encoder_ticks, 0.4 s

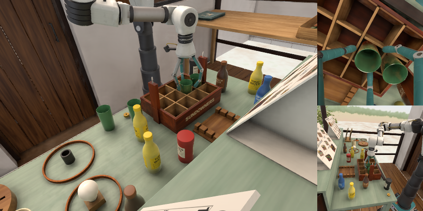R joints 50 73 -73 125 68 -79 -17, 424 -346 104, 0 0 -100, 34 94 0, 71, tips 0 -43 199, 34 20 199, -37 21 199. Torso joints 494. Base. Camera 719 -1056 566, -43 67 -60, 87 48 -9
2617,2875,1212,3471,2818,1152,1850,71,0,-43,199,34,20,199,-37,21,199,494,0,0,2048

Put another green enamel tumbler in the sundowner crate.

2629,2883,1222,3483,2835,1137,1849,73,0,-43,199,36,22,199,-38,22,199,494,0,0,2048
